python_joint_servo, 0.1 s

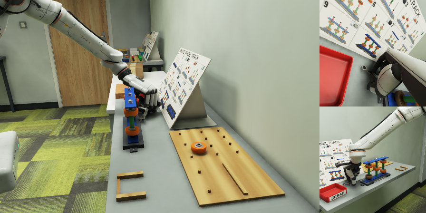R joints -19 31 97 -68 54 78, 701 91 798, -3 -12 -99, 79 -61 5, 0, tips 25 50 154, 26 81 155, 9 62 98, -14 57 87, -30 57 79. Torso joints 406. Base. Camera 313 -785 1192, 43 83 -35, 88 -47 -2
arm.servo_j([-0.338, 0.543, 1.700, -1.192, 0.949, 1.354])
arm.gripper.move(0.000)
arm.move_thumb(0.025, 0.050, 0.154)
arm.move_index(0.026, 0.081, 0.155)
arm.move_middle(0.009, 0.062, 0.098)
arm.move_ring(-0.014, 0.057, 0.087)
arm.move_little(-0.030, 0.057, 0.079)
torso.move(0.406)
base.move(0.000, 0.000, 0.000)

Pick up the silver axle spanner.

arm.servo_j([-0.338, 0.544, 1.701, -1.192, 0.949, 1.354])
arm.move_thumb(0.025, 0.052, 0.153)
arm.move_index(0.027, 0.079, 0.155)
arm.move_middle(0.009, 0.062, 0.094)
arm.move_ring(-0.015, 0.058, 0.083)
arm.move_little(-0.030, 0.058, 0.076)
